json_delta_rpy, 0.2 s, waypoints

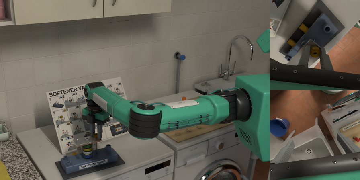R 460 -332 216, 0 0 -100, 0 100 0, 110. L 274 724 141, 1 -1 -100, -71 -71 0, 25. Base. Camera -1030 911 869, 90 -25 -37, -26 -97 2

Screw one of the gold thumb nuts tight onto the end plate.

{"right": {"position": {"x": 0.4, "y": -0.1, "z": -0.4}, "rotation": {"roll": 0.1, "pitch": 0.0, "yaw": 0.0}}, "left": {"position": {"x": 0.1, "y": 0.2, "z": -0.6}, "rotation": {"roll": 0.2, "pitch": -0.3, "yaw": -26.3}, "grip": 0.11}}
